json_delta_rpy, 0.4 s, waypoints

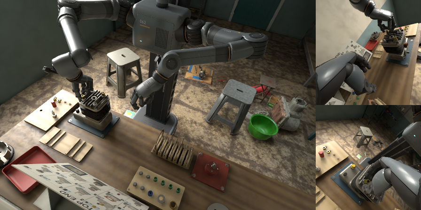R 568 -142 200, 21 5 -98, -96 -17 -21, 22, tips 17 28 124, 25 65 125, 6 66 125, -13 40 66. L 505 144 243, 0 0 -100, -83 56 0, 47, tips 17 -15 124, 26 -78 125, 6 -78 125, -13 -40 66. Base. Camera 1014 399 832, -65 -24 -72, -43 90 9

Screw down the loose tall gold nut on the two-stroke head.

{"right": {"position": {"x": 1.9, "y": -0.5, "z": -0.4}, "rotation": {"roll": -1.1, "pitch": 0.1, "yaw": 29.6}, "grip": 0.22, "thumb": {"thumb_x": 0.2, "thumb_y": -0.4, "thumb_z": 0.0}, "index": {"index_x": 0.2, "index_y": 0.2, "index_z": 0.0}, "middle": {"middle_x": 0.0, "middle_y": 0.1, "middle_z": 0.0}, "ring": {"ring_x": 0.0, "ring_y": 0.0, "ring_z": 0.1}}, "left": {"position": {"x": 0.0, "y": -0.1, "z": 0.3}, "thumb": {"thumb_x": -0.1, "thumb_y": -0.1, "thumb_z": 0.0}, "index": {"index_x": -0.1, "index_y": -0.7, "index_z": 0.1}, "middle": {"middle_x": 0.0, "middle_y": -0.3, "middle_z": 0.0}, "ring": {"ring_x": -0.3, "ring_y": 0.1, "ring_z": -0.7}}, "base": {"forward": 0.1, "left": 0.0, "turn_left": 0.0}}
